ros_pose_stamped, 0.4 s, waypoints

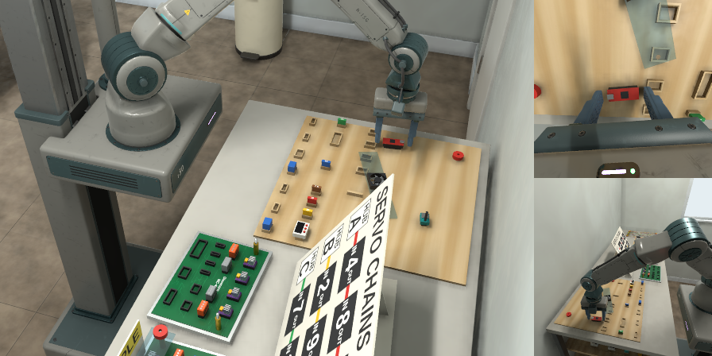R 600 177 883, 0 0 -100, -99 -11 0, 63. Base. Camera 653 -1046 1835, -21 71 -67, 96 28 0
pose: {position: {x: 0.6002, y: 0.1772, z: 0.8831}, orientation: {x: 0.745, y: -0.668, z: 0.001, w: 0.000}}
gripper: {position: 0.0625}
base: {forward: 0.0000, left: 0.0000, turn_left: 0.000}

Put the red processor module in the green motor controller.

pose: {position: {x: 0.6002, y: 0.1772, z: 0.8771}, orientation: {x: 0.742, y: -0.671, z: -0.003, w: -0.003}}
base: {forward: 0.0003, left: 0.0000, turn_left: 0.000}
